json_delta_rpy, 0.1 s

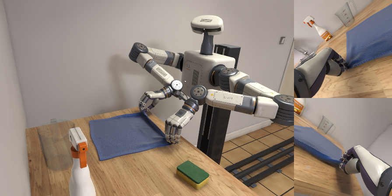R 476 67 39, 57 0 -82, 82 -2 57, 0, tips 19 44 122, 22 61 126, 4 56 125, -12 53 121, -28 55 109. L 482 345 32, 18 4 -98, -95 -24 -18, 0, tips 14 -39 125, 21 -53 126, 3 -52 126, -13 -47 121, -28 -49 110. Camera 915 981 521, -41 -83 -38, -90 43 4

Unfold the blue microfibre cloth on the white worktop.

{"right": {"position": {"x": -2.8, "y": -0.4, "z": -2.2}}, "left": {"position": {"x": -2.6, "y": -0.2, "z": -1.7}, "rotation": {"roll": -0.2, "pitch": 0.5, "yaw": 0.0}}}
